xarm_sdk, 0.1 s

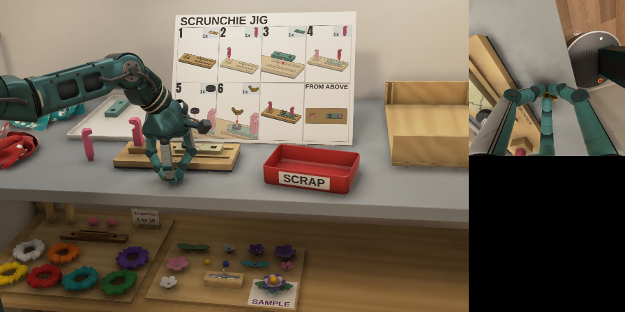R 365 -195 17, 0 -1 -100, -71 71 0, 11, tips 0 -11 153, 9 5 153, -16 9 154. Camera -575 -635 541, 86 28 -43, 28 -96 -6
arm.set_servo_cartesian([365.1, -195.2, 16.9, -179.8, -0.3, -134.9])
arm.set_gripper_position(62)
arm.move_thumb(0.0, -11.3, 153.0)
arm.move_index(9.5, 5.5, 152.8)
arm.move_middle(-16.3, 9.4, 153.7)

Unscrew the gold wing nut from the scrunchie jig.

arm.set_servo_cartesian([365.3, -195.1, 16.9, -179.8, -0.3, -134.9])
arm.set_gripper_position(80)
arm.move_thumb(0.0, -13.8, 152.0)
arm.move_index(12.0, 6.5, 151.8)
arm.move_middle(-17.8, 10.4, 152.7)
